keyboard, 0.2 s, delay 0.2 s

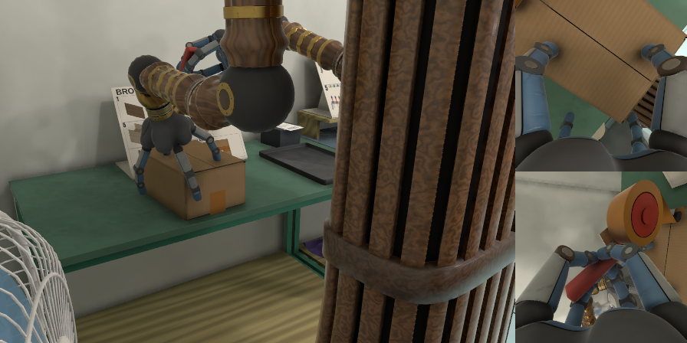R -191 153 1213, -86 40 -33, 52 67 -53, 17, tips 0 -18 175, 16 -14 174, 2 19 175, -17 13 173. L -192 386 1086, 15 91 38, 86 -31 41, 187, tips 0 101 180, 106 0 179, 0 -105 179, -105 0 179. Base. Camera 1296, 0 33 94, 100 -1 0

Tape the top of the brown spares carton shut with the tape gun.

R> d11 s15 x15 L> a18 r1 s5 e10 l2 z3 thumb 0 2 -1
